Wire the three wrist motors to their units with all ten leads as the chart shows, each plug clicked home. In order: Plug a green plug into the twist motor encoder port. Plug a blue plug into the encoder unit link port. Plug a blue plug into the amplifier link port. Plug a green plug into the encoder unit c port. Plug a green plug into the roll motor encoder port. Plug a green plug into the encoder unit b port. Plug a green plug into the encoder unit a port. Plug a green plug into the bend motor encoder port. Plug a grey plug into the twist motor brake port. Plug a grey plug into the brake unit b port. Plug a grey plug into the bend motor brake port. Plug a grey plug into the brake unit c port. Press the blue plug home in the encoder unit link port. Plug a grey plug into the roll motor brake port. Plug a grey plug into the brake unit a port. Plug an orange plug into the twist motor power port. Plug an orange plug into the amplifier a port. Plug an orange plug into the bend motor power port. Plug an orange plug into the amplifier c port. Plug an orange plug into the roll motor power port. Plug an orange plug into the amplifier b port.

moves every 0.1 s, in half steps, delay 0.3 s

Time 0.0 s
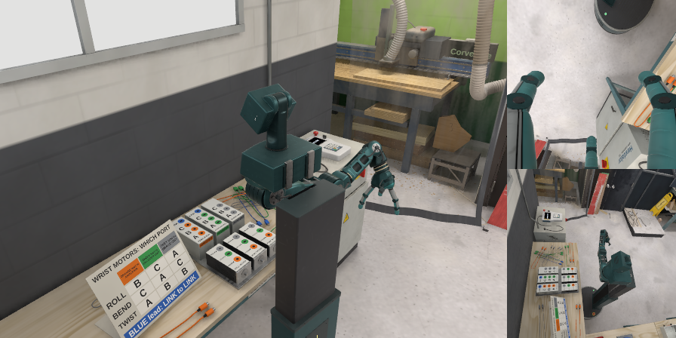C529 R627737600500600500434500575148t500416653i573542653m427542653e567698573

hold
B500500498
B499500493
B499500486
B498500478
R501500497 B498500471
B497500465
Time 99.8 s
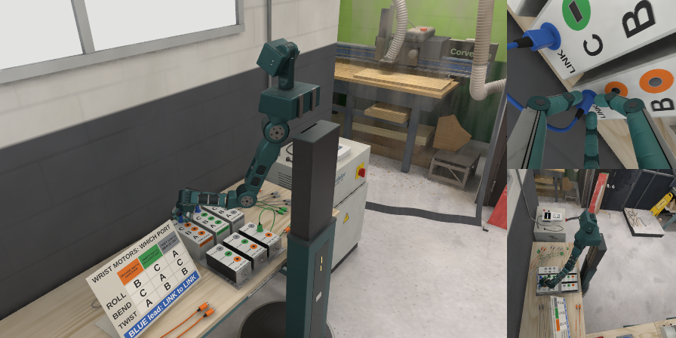C529 R405780640470592525480519404027t500476652i514508651m479512652e484734615

R503482497t500499500i502501501m499500500
R507476495t500494500i505503501m495503500
R510466492
R512462488t500496500
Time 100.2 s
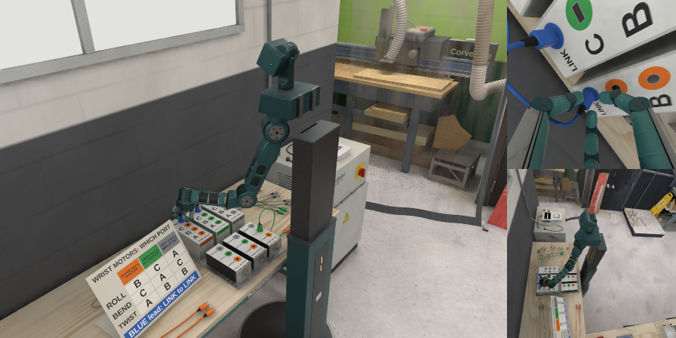C529 R405778640470592525480519404028t500478653i519511652m480511653e484734615

R512462488m499501500
R513462490
R511460491
R513460490
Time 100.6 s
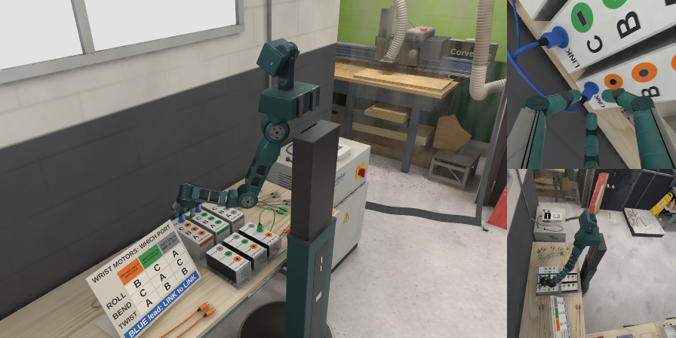C529 R407771638469592525480519404038t500472653i523514653m476514653e485734614

R513460490
R510472492
hold
R502498499
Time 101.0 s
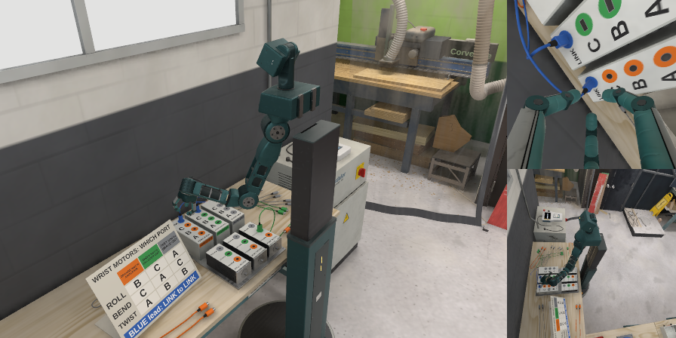C529 R410763636469592525480519404039t500472653i524514653m476514653e486734613

hold
R501500502t500501500i498499500m502499500
R506502510500500496500t500505500i495497500m505497500
R517506521499500492500
R532512536496498486500t500505500i494497500m505497500
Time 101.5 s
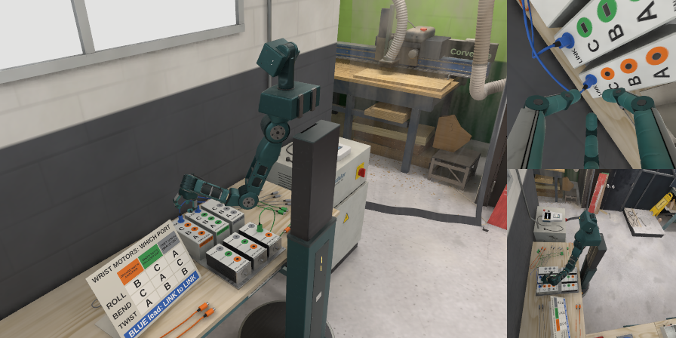C529 R411759635470592525480519404039t500472653i524514653m476514653e485734613

R547516550494498481500t500501500i497498499m502499499
R555520555493500477500t500506498i492495496m508495496
R555518555493500477500t500503500i499499500m502499500
R556516552493500477500t500504498i495497498m505497498
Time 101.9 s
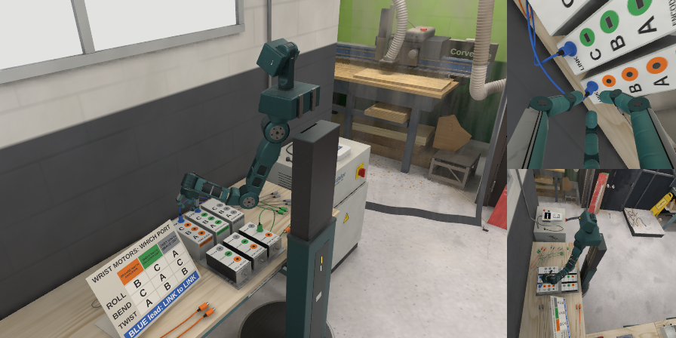C529 R415761639475594524482519404028t500477653i519511653m480511653e487735615

R556516551493500477500t500498501i503501502m497502502
R558514552493500477500t500499501i502501501m498501501
R559514553491500478500
R561514553490502476500
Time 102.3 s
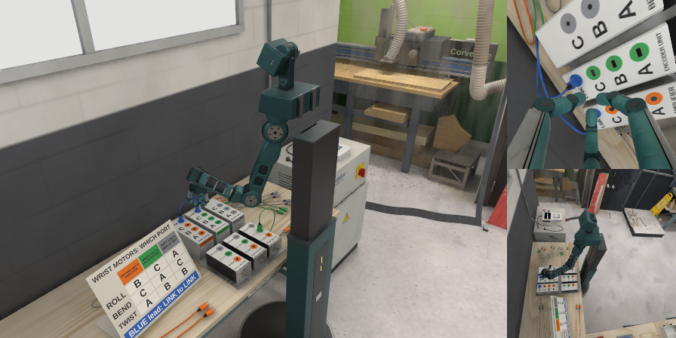C529 R427765650491598518485517403019t500481652i515508652m485509651e490736619

R563512552490504476500
R562512550489504479500
R560514546489502479500
R562514546489502479500
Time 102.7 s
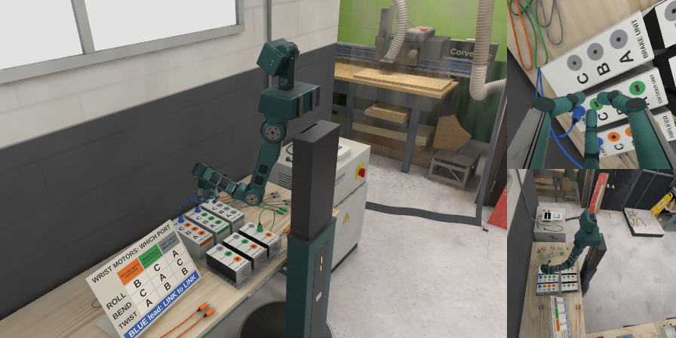C529 R440768661507599511487512402022t500480653i516509652m483510652e493737623

R564514545488502477500
R567514546487502479500
R566516544487502479500
R564522540487502479500
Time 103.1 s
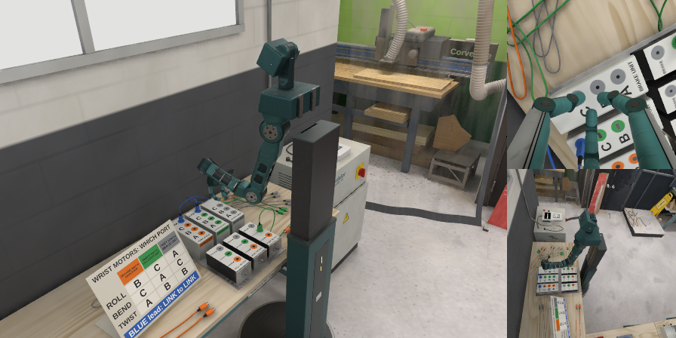C529 R453771671523597502487506401022t500480653i516509652m483510652e495737627

R564526539486502478500
R564528534484500478500
R564530534483498481500
R565534531483498481500
